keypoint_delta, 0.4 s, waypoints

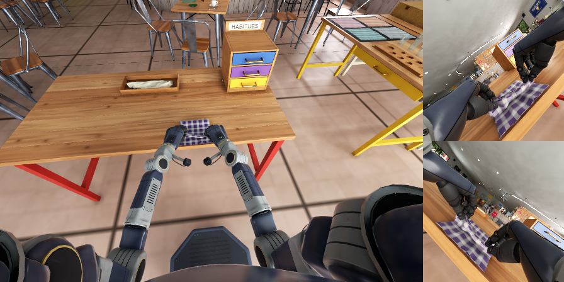R -13 622 480, -27 79 55, -34 -61 71, 0, tips 17 46 124, 28 53 126, 5 52 127, -12 44 120, -28 49 109. L -136 620 470, 14 79 60, -19 61 -77, 0, tips 16 -55 122, 20 -68 125, 4 -66 124, -12 -63 121, -28 -65 110. Base. Head -6 54. Camera 660, 0 81 58, 100 0 0

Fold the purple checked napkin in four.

R503509495498498502498498502t501527487i492483493m500490495r500500500l500500500 L502511495500498502500498502t500495497i500505499m500502499r500499500l500500500 B500500500 E503500
